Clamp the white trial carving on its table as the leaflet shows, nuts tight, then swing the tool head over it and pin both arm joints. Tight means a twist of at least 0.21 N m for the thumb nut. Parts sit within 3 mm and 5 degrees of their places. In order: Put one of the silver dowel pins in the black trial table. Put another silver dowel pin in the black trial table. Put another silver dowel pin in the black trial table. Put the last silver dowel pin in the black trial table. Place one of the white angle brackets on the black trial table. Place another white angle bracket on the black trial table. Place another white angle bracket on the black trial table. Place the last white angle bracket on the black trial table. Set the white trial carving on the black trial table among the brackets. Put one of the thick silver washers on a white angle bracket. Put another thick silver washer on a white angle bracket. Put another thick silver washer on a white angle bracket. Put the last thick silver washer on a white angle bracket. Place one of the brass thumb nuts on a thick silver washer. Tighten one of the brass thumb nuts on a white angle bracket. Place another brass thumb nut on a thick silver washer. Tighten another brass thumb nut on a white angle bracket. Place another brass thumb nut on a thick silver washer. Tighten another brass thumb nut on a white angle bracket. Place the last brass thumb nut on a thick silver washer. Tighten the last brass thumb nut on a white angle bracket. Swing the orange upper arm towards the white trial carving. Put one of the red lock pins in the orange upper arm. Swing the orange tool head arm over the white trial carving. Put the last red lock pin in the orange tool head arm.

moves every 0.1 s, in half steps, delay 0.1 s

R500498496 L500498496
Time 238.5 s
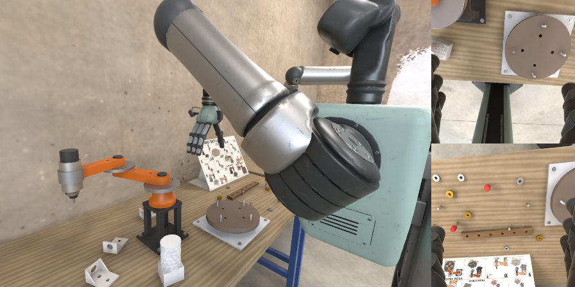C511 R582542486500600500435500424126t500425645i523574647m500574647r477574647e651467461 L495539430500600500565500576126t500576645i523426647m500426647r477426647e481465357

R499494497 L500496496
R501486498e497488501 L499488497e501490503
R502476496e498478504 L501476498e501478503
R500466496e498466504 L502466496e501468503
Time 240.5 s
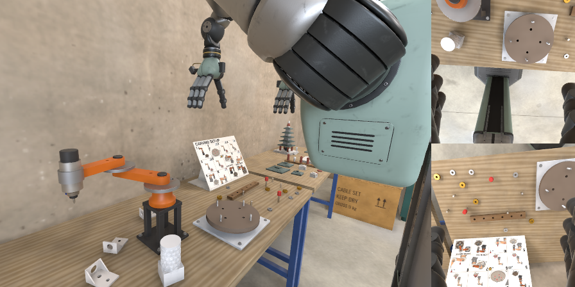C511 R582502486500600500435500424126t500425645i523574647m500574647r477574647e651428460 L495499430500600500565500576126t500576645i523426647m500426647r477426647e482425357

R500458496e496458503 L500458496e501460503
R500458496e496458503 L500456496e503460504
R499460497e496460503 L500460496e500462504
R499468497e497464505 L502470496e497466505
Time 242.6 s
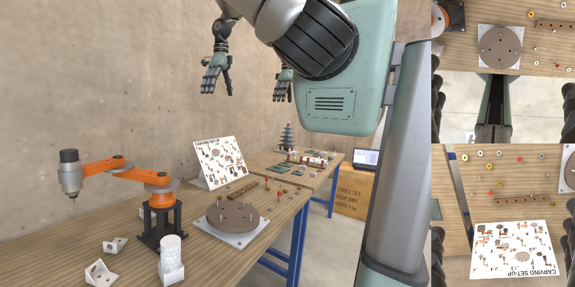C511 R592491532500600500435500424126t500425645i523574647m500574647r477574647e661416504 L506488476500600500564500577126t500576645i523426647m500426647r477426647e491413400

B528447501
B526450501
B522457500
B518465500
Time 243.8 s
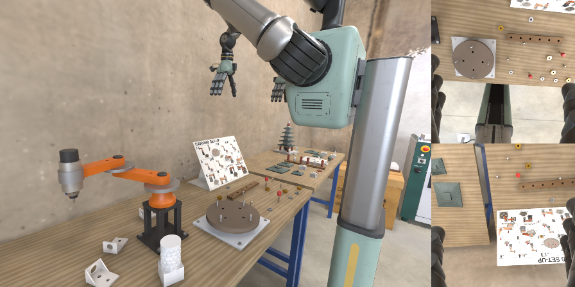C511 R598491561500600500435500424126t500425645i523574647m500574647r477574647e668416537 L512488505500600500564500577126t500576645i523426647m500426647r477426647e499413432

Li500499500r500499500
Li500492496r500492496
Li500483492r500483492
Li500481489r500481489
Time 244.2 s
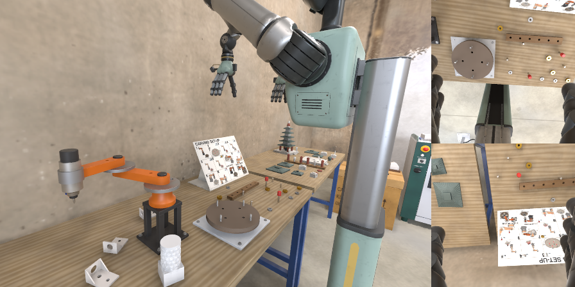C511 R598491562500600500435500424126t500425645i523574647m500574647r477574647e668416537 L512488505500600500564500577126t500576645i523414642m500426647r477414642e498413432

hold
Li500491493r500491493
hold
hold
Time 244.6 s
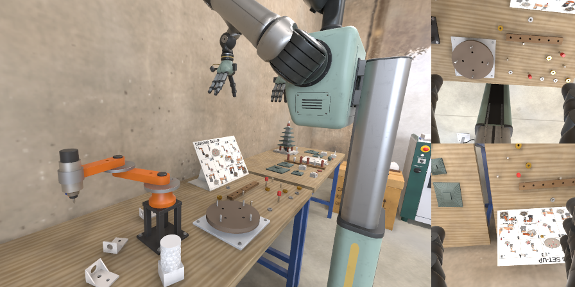C511 R598491562500600500435500424126t500425645i523574647m500574647r477574647e668416537 L512488505500600500564500577126t500576645i523406637m500426647r477407637e499413432

Li500494495r500494495
L499492493t500497500i500492493m500503500r500492493
L501476494500498500500t500493500m500507500e519480495
L503460495500490500500t500490500m500510500e537462491
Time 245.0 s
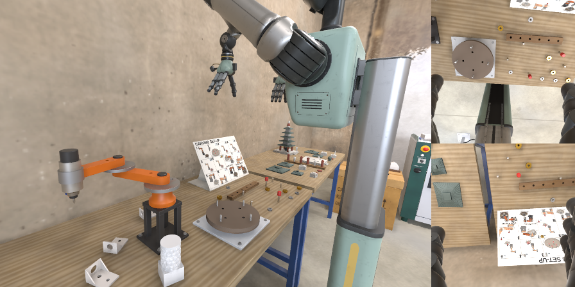C511 R598491562500600500435500424126t500425645i523574647m500574647r477574647e668416537 L512485505500600500563500578123t500571645i523401633m500431647r477401633e500412431

L508444493500480500500t500489500m500510500e550454489
L514450492500468500500t500490500m500510500e545460488
L517478489502458501500t500492500m500511500e527474488
L519514486500452500500t500494500m500511500e504490489
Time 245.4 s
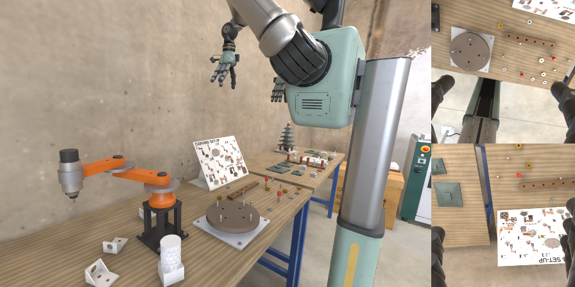C511 R598491562500600500435500424126t500425645i523574647m500574647r477574647e668416537 L515478504499600500541500591099t500560646i523400632m500444647r477400632e508403428

L522546480500450500500t500494500m500511500e485504490
L525570480500448500500t500494499m500511499e476514494
L529588480501448498500t500493499m500511494e465528506
L531594481501448498500t500492499m500512490
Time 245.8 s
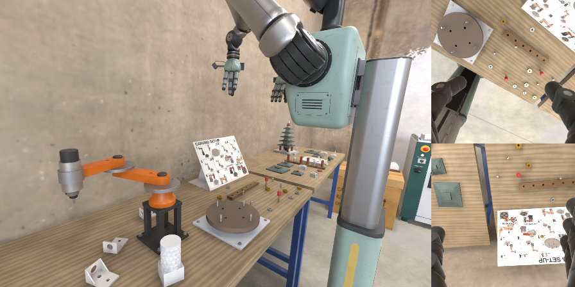C511 R598491562500600500435500424126t500425645i523574647m500574647r477574647e668416537 L521494500500600500503500600078t500554645i523400632m500458644r477400632e503406427

L533594482500450500500t500492500m500511487
L530596482500452500500t500491497m500510488
L529598484502454501500t500491494m500510493
L528598483502454501500t500491491m500510497
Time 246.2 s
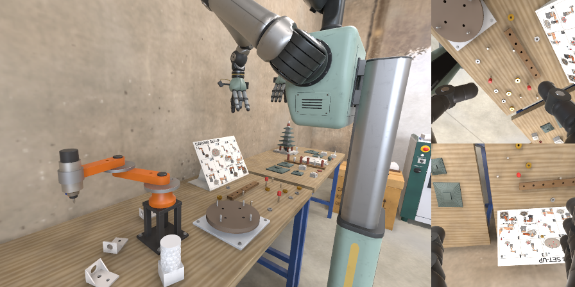C511 R598491562500600500435500424126t500425645i523574647m500574647r477574647e668416537 L526513497499600500472500596058t500545643i523400632m500470631r477400632e495418433

L528598483501454498500t500491488m500510499e481558535
L529598481501456498500t500490489m500505500
L529600481500456500500t500490492m500505500
L526600482500456500500t500492496
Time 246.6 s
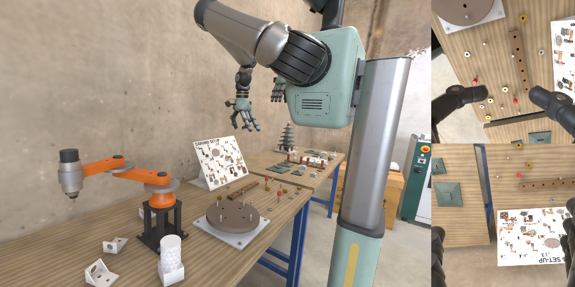C511 R598491562500600500435500424126t500425645i523574647m500574647r477574647e668416537 L532535494500600500441500581037t500533630i523400632m500478631r477400632e491431441

L527602485500458500500t500493499
R500498496 L526602487502458501500t500494500
L525598488502456501500t500493501
L526596487500456500500t500495500
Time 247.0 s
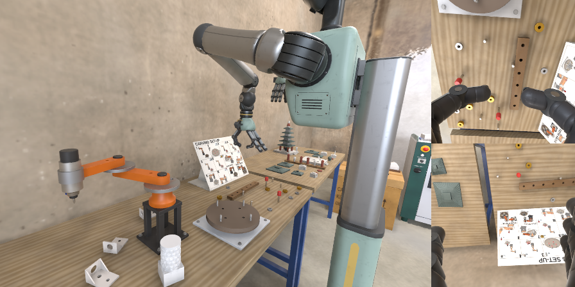C511 R598491562500600500435500424126t500425645i523574647m500574647r477574647e668416537 L539560492499600500416500554027t500524629i523400632m500480631r477400632e490448449

L527596485500456500500t500496500
L528600483502456501500t500500499i500498498m500504499r500498498
L525600484503456499500i500497497m500501500
L524598486503456499500t500500499
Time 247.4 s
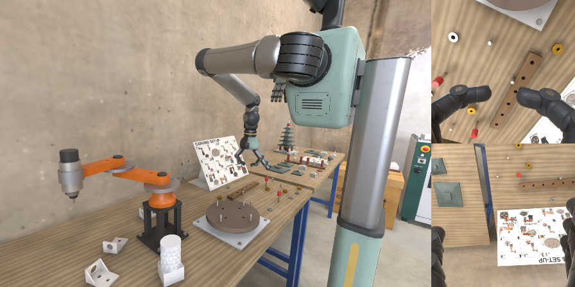C511 R598491562500600500435500424126t500425645i523574647m500574647r477574647e668416537 L544582489500600500403500524023t500523629i523400632m500482630r477401632e492467455

L525598484502454501500t500498500m500498500r500496496
L525594484500456500500r500496496
L520588488500458500500m500499500
L512578491502464501500
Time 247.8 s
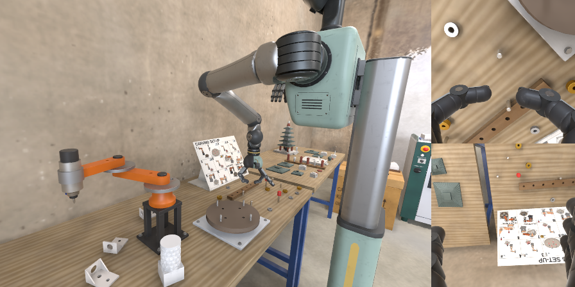C511 R598491562500600500435500424126t500425645i523574647m500574647r477574647e668416537 L549600487500600499400500494023t500521629i523400632m500481630r477401632e496486456

L507564492502476501500e515550497
L504552493503486499500e513534498
L500538496
L499522497
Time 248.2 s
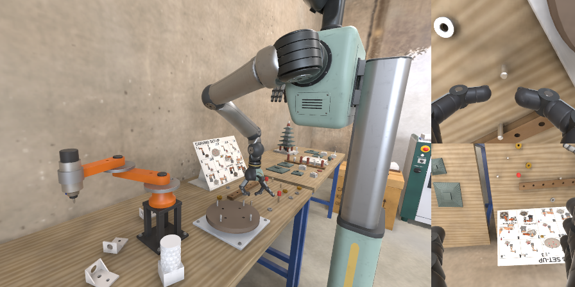C511 R598491562500600500435500424126t500425645i523574647m500574647r477574647e668416537 L549612486500600500402500482023t500521629i523400632m500481630r477401632e499495455

L499508497500500500500
hold
hold
hold
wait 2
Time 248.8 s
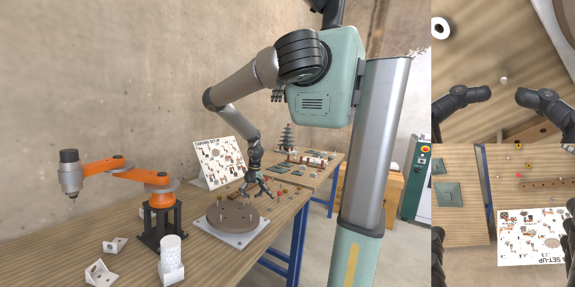C511 R598491562500600500435500424126t500425645i523574647m500574647r477574647e668416537 L549613486500600500402500482023t500521629i523400632m500481630r477401632e499496455

L500498496
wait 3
L499508497
L501518498
L501526498e507530492
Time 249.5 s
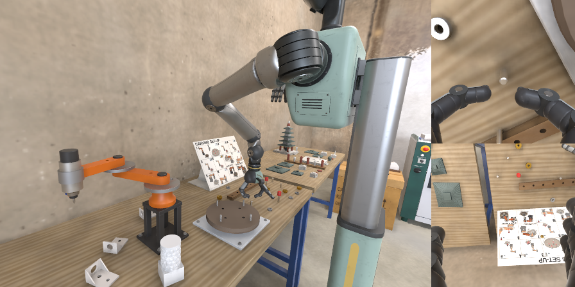C511 R598491562500600500435500424126t500425645i523574647m500574647r477574647e668416537 L549615486500600500402500482023t500521629i523400632m500481630r477401632e499497455

L501528498e502540483
L499524497
L499516497
L501508498
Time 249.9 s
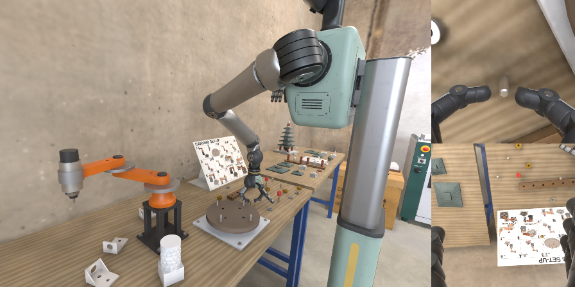C511 R598491562500600500435500424126t500425645i523574647m500574647r477574647e668416537 L549620486500600500402500482023t500521629i523400632m500481630r477401632e500503453

hold
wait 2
Lt500499500i500497497m500502500r500497497
Lt500496500m500505500
hold
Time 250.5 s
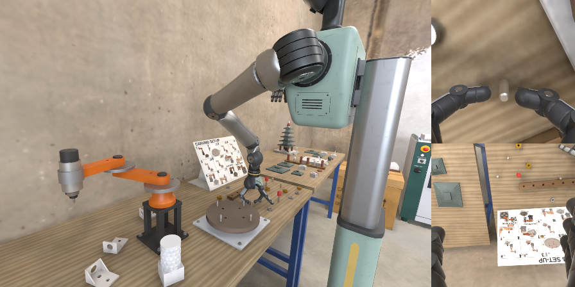C511 R598491562500600500435500424126t500425645i523574647m500574647r477574647e668416537 L549621486500600500402500482021t500520629i523401632m500482630r477401633e500503453

Lt500496500m500505500
Lt500497500m500505500r500496496
Lt500497500m500505500
Lt500497500m500505500
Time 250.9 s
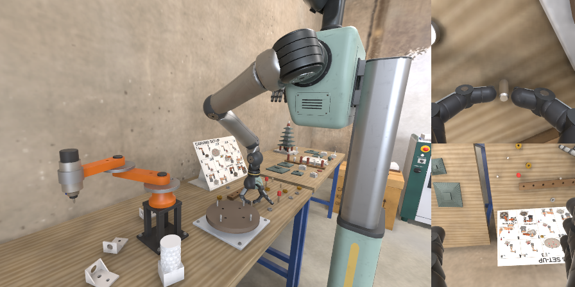C511 R598491562500600500435500424126t500425645i523574647m500574647r477574647e668416537 L549621486500600500402500482012t500517629i523401632m500487631r477402633e500503453

Lt500496500m500505500
Lt500496500m500502500
Lt500500499i500497497m500502498r500496497
Lt500499498i500500499m500504497r500499499
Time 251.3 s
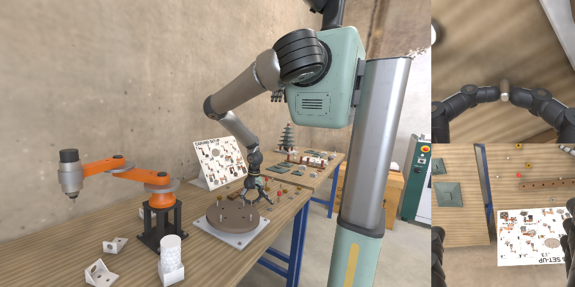C511 R598491562500600500435500424126t500425645i523574647m500574647r477574647e668416537 L549621486500600500402500482007t500514629i523401632m500490631r477402633e500503453

Li500502502r500502501
Lt500497499i500503502m500505498r500504503
Li500502501r500506505
Lr500507505
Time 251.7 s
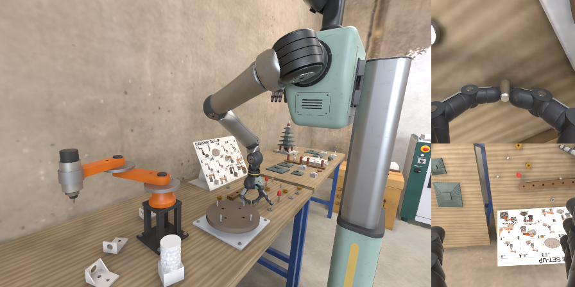C511 R598491562500600500435500424126t500425645i523574647m500574647r477574647e668416537 L549621486500600500402500482006t500515628i523405636m500491630r477403634e500503453

L499496497i500504503
L499486497i500506504r500502501
L500470496i500506504r500502501
L496450491i500503502r500503502
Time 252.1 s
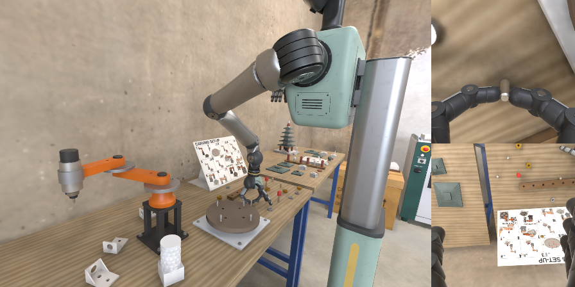C511 R598491562500600500435500424126t500425645i523574647m500574647r477574647e668416537 L549619486500600500402500482006t500514629i523409638m500491631r477409638e499502452

L490434481i500503501r500504502
L477428462
L466432445
L456442435e442450456
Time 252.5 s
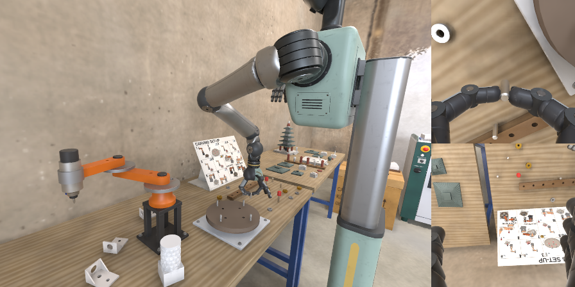C511 R598491562500600500435500424126t500425645i523574647m500574647r477574647e668416537 L544603479500600500402500482006t500514629i523414640m500491631r477413640e489493447

L454454431
L453464428
L456476430
L465498439
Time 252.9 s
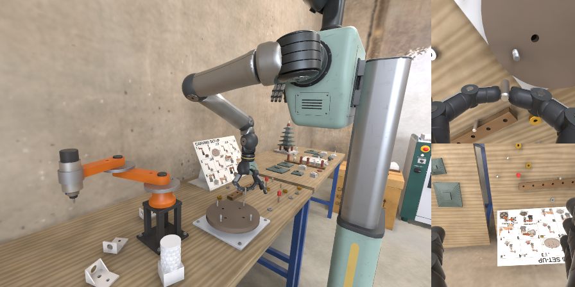C511 R598491562500600500435500424126t500425645i523574647m500574647r477574647e668416537 L535596466500600500402500482006t500514629i523414640m500491631r477413640e478485435

L474522452
L486538467
L494544483e502524492
L498538495
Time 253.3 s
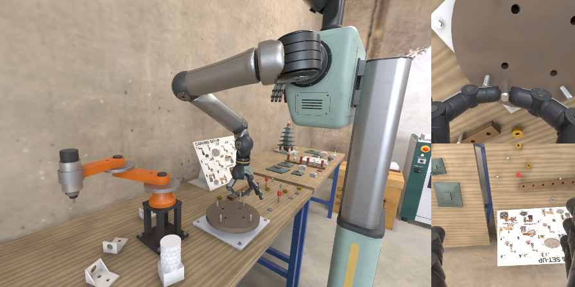C511 R598491561500600500435500424126t500425645i523574647m500574647r477574647e668416537 L531601457500600500402500482006t500514629i523414640m500491631r477413640e475489429

L500526500
L501514498
hold
hold
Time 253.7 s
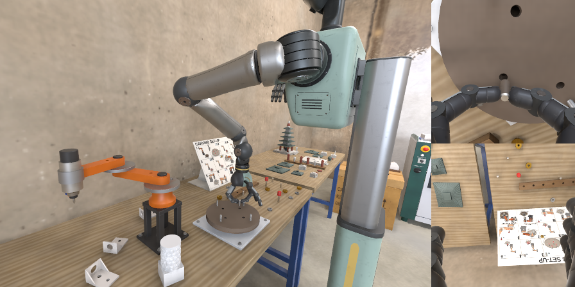C511 R598491562500600500435500424126t500425645i523574647m500574647r477574647e668416537 L530606457500600500402500482006t500514629i523414640m500491631r477413640e476491429

hold
hold
L501502498
L502508496
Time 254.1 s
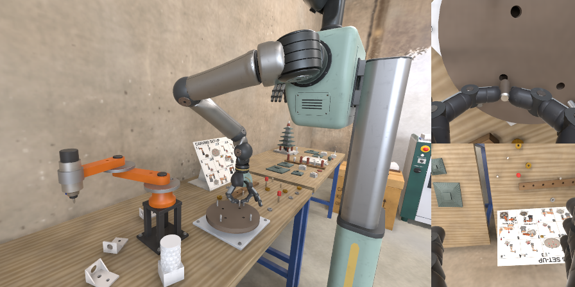C511 R598491562500600500435500424126t500425645i523574647m500574647r477574647e668416537 L530607457500600500402500482006t500514629i523414640m500491631r477413640e476491429

L502510496
L502510496e500518488
L499510497e499524481
L499510497e500522484
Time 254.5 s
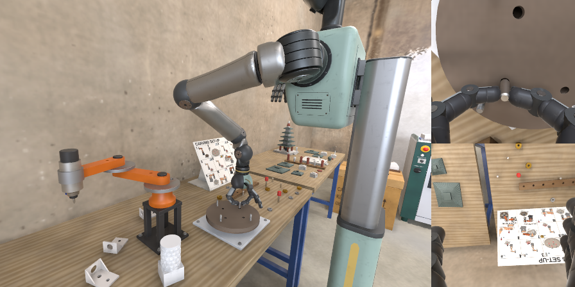C511 R598491562500600500435500424126t500425645i523574647m500574647r477574647e668416537 L531609457500600500402500482006t500514629i523414640m500491631r477413640e476495427

L499510497
L499510497
L501508498
L501506498
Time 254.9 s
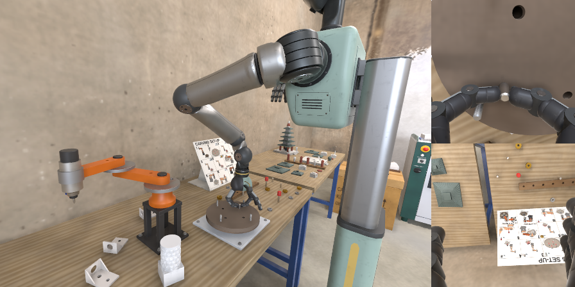C511 R598491562500600500435500424126t500425645i523574647m500574647r477574647e668416537 L531611457500600500402500482006t500514629i523414640m500491631r477413640e477498426

L499504497
hold
hold
hold
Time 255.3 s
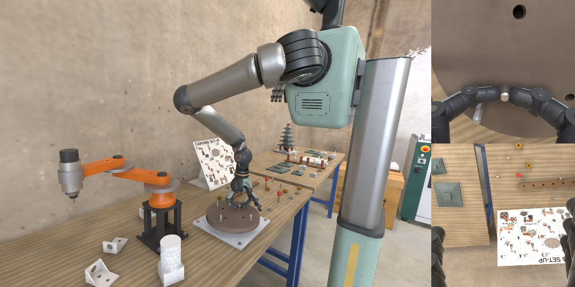C511 R598491562500600500435500424126t500425645i523574647m500574647r477574647e668416537 L531612457500600500402500482006t500514629i523414640m500490631r477413640e477498426

Lt500499500m500503499
Lt500500499m500501500
Lt500501500m500499500
hold
Lt500501500m500499500
Lt500502500m500499500
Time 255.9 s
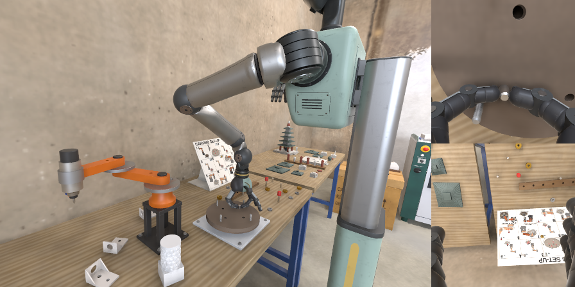C511 R598491562500600500435500424126t500425645i523574647m500574647r477574647e668416537 L530612457500600500402500482009t500515629i523414640m500489631r477413640e477498426

Lt500505500i500499499m500494500r500499499
Lt500507500i500492495m500490499r500492495
Lt500505500i500491494m500492499r500490493
Li500491494m500496500r500490494
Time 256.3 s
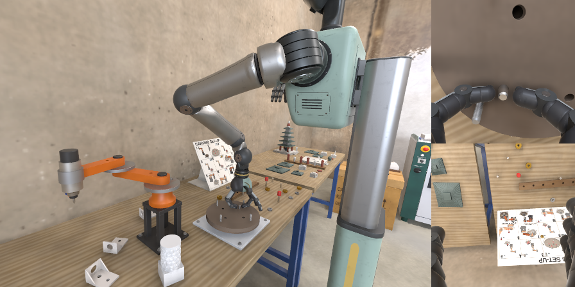C511 R598491562500600500435500424126t500425645i523574647m500574647r477574647e668416537 L530612457500600500402500482022t500521629i523408637m500481630r477408637e477498426

Li500493495m500499500r500492494
Li500495496r500494495
L502490496i500496497r500497497
L502474496i500496497r500498498
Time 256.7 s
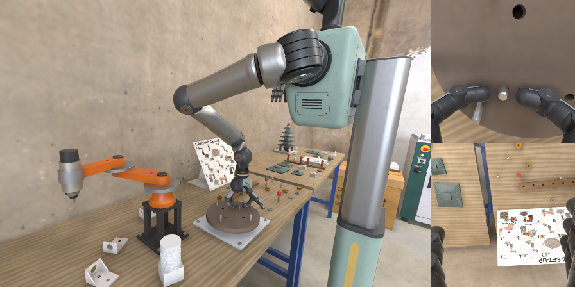C511 R598491562500600500435500424126t500425645i523574647m500574647r477574647e668416537 L531611457500600500402500482024t500522629i523401632m500480631r477402633e477498426

L503458506501494498500t500499500i500496497r500495496
L505448521501482494500
L511454547502468492500r500497498
L517472578503458490500r500497497
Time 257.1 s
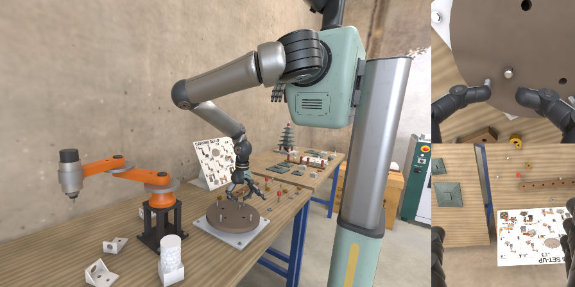C511 R598491561500600500435500424126t500425645i523574647m500574647r477574647e668416537 L532602463503600501405503469023t500521629i523398629m500480631r477399631e475493426

L521490594504454489500e521508537
L521498603507452488500e524514536
L519502602508452490500e526520532
L517502601509452491500e528524532
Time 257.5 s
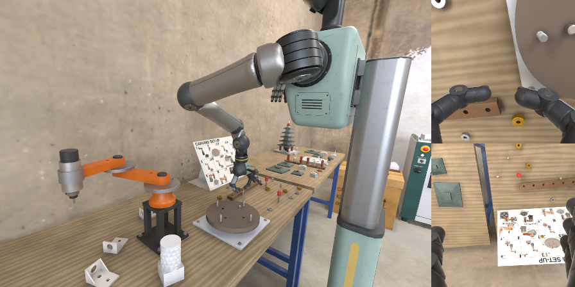C511 R598491562500600500435500424126t500425645i523574647m500574647r477574647e668416537 L536601485510599507422512438023t500521629i523398629m500480631r477398629e481496434

L519502602509454491500e532526534
L521502603511454492500e537526536
L521508598513454493500e540526536
L517518585512456495500
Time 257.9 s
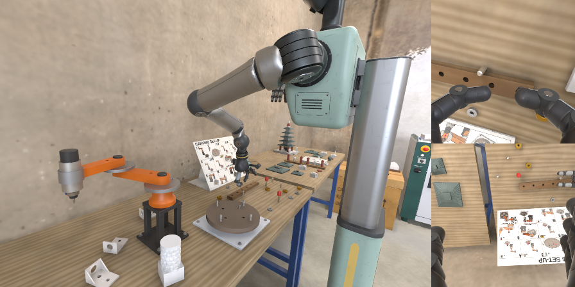C511 R598491562500600500435500424126t500425645i523574647m500574647r477574647e668416537 L541602508512598518450521416023t500521629i523398629m500480631r477398629e489502442

L513530560509464496500
L508544532508474498500
L502546508507486499500
L501536498
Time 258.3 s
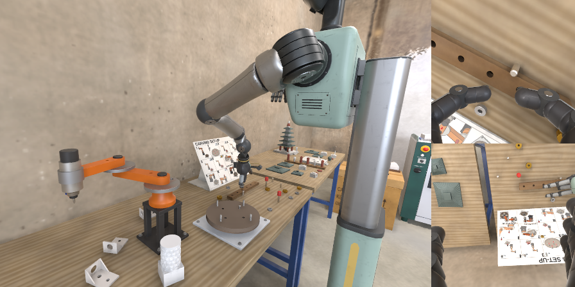C511 R598491562500600500435500424126t500425645i523574647m500574647r477574647e668416537 L543612517509596525468527409023t500521629i523398629m500480631r477398629e495509444

L499520497
hold
hold
hold
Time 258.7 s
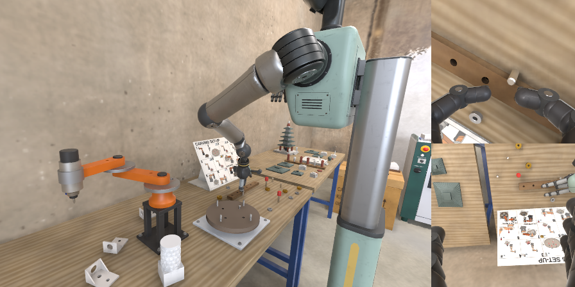C511 R598491562500600500435500424126t500425645i523574647m500574647r477574647e668416537 L543614517509596526468527409023t500521629i523398629m500480631r477398629e496511443

hold
L500508496
L501518494
L503526495
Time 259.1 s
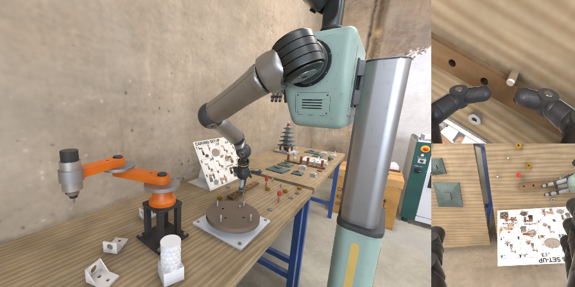C511 R598491562500600500435500424126t500425645i523574647m500574647r477574647e668416537 L543616517509596526468527409023t500521629i523398629m500480631r477398629e497512443

L504528497
L504522497
L501514498
L499506497
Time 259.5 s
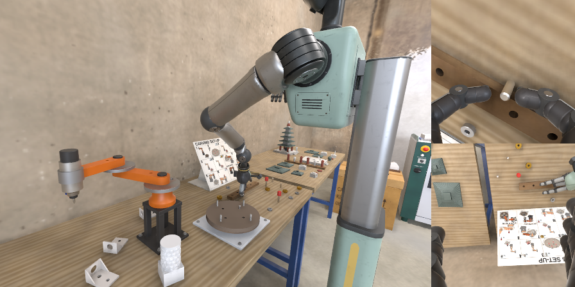C511 R598491562500600500435500424126t500425645i523574647m500574647r477574647e668416537 L543621517509596526468527409023t500521629i523398629m500480631r477398629e499515443

L500502496
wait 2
Lt500499500m500502500
Lt500495500m500505500
hold
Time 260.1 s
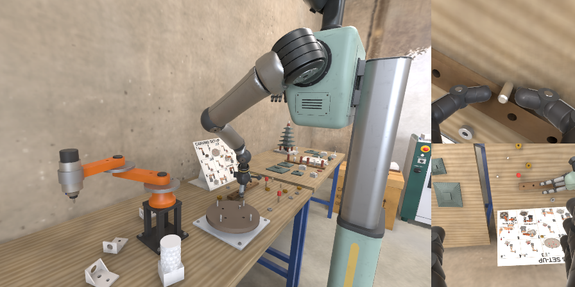C511 R598491562500600500435500424126t500425645i523574647m500574647r477574647e668416537 L543621517509596526468527409020t500520629i523398629m500482631r477398629e499515443

Lm500505500
Lt500497500m500505500
Lt500497500m500505500
Lt500497500m500505500
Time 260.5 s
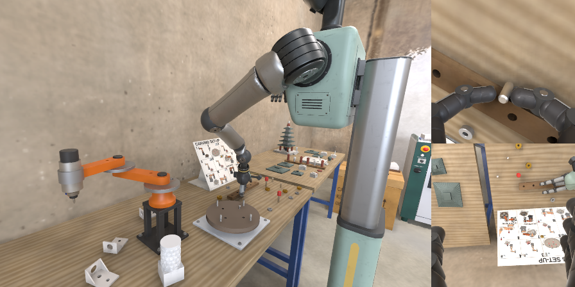C511 R598491562500600500435500424126t500425645i523574647m500574647r477574647e668416537 L543621517509596526468527409011t500516629i523398629m500487630r477398629e499515443

Lt500496500m500505500
Lt500501500m500501500
Lt500499498i500502502m500503498r500502502
Lt500499498i500505504m500503498r500506505
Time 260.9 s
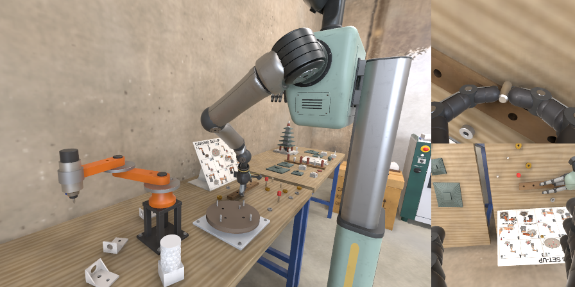C511 R598491562500600500435500424126t500425645i523574647m500574647r477574647e668416537 L543621517509596526468527409008t500515630i523398629m500489631r477398629e499515443

Lt500497498i500506505
Lt500498499i500506505r500506505
L501496498i500505504m500502500r500506505
L501484498i500506504r500506504
